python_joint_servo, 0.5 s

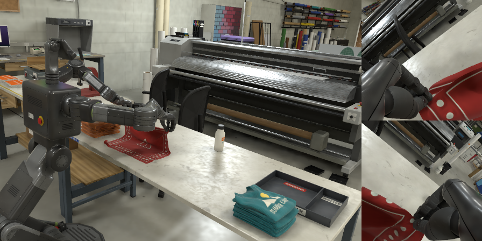R joints 98 74 -101 117 45 -51 61, 519 -329 150, 25 0 -97, 97 0 25, 0, tips 14 40 125, 19 52 126, 2 49 126, -13 47 122, -28 49 110. L joints 110 18 -113 110 45 -74 106, 515 5 152, 25 0 -97, -97 1 -25, 0, tips 13 -47 123, 23 -47 125, 2 -48 126, -12 -47 122, -27 -49 109. Torso joints 281. Base. Camera -781 -1489 778, 73 60 -31, 65 -76 6
right.servo_j([1.708, 1.287, -1.756, 2.039, 0.784, -0.892, 1.069])
right.gripper.move(0.000)
right.move_thumb(0.014, 0.040, 0.125)
right.move_index(0.019, 0.052, 0.126)
right.move_middle(0.002, 0.049, 0.126)
right.move_ring(-0.013, 0.047, 0.122)
right.move_little(-0.028, 0.049, 0.110)
left.servo_j([1.913, 0.308, -1.970, 1.920, 0.792, -1.297, 1.843])
left.gripper.move(0.000)
left.move_thumb(0.013, -0.047, 0.123)
left.move_index(0.023, -0.047, 0.125)
left.move_middle(0.002, -0.048, 0.126)
left.move_ring(-0.012, -0.047, 0.122)
left.move_little(-0.027, -0.049, 0.109)
torso.move(0.281)
base.move(0.000, 0.000, 0.000)

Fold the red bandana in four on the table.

right.servo_j([1.630, 1.408, -1.767, 2.222, 0.580, -0.894, 1.215])
right.move_thumb(0.019, 0.071, 0.111)
right.move_index(0.020, 0.035, 0.119)
right.move_middle(0.005, 0.039, 0.121)
right.move_ring(-0.013, 0.048, 0.122)
left.servo_j([1.878, 0.295, -2.000, 2.099, 0.678, -1.447, 2.009])
left.gripper.move(0.001)
left.move_thumb(0.018, -0.070, 0.111)
left.move_index(0.019, -0.032, 0.118)
left.move_middle(0.005, -0.039, 0.121)
torso.move(0.284)
